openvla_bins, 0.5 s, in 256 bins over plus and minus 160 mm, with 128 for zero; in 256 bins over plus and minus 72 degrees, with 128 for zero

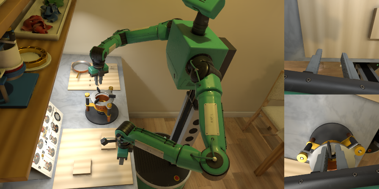R -273 -75 1292, -14 75 65, 81 -30 51, 17. L -101 316 1024, -14 75 64, 1 -65 76, 42. Base. Camera 1015, 14 -75 -65

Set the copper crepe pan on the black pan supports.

115 99 161 133 102 105 39 128 128 128 128 128 128 97 128 128 128
